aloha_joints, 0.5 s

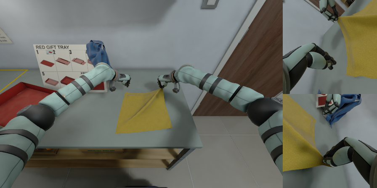R joints 76 46 -64 72 93 -45 -7, 675 -123 856, 23 0 -97, 58 81 14, 0, tips 14 31 105, 18 40 105, 7 40 107. L joints 70 36 -47 67 87 -57 -9, 680 92 857, 23 0 -97, -54 83 -13, 0, tips 11 -44 102, 18 -40 105, 4 -33 100. Torso joints 196. Base. Head 0 36. Camera 179 0 1315, 68 0 -73, 0 -100 0
[1.229, 0.634, -0.828, 1.178, 1.510, -1.003, -0.161, 0.00, 0.011, -0.044, 0.102, 0.018, -0.040, 0.105, 0.004, -0.033, 0.100, 1.321, 0.808, -1.111, 1.263, 1.616, -0.791, -0.115, 0.00, 0.014, 0.031, 0.105, 0.018, 0.040, 0.105, 0.007, 0.040, 0.107, 0.196, 0.000, 0.000, 0.000, 0.001, 0.629]

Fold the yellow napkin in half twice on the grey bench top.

[1.242, 0.592, -0.841, 1.093, 1.569, -1.053, -0.148, 0.40, 0.013, -0.015, 0.104, 0.018, -0.066, 0.105, 0.003, -0.063, 0.105, 1.311, 0.790, -1.118, 1.252, 1.612, -0.787, -0.112, 0.00, 0.015, 0.055, 0.096, 0.016, 0.026, 0.098, 0.004, 0.031, 0.101, 0.196, 0.000, 0.000, 0.000, 0.003, 0.631]
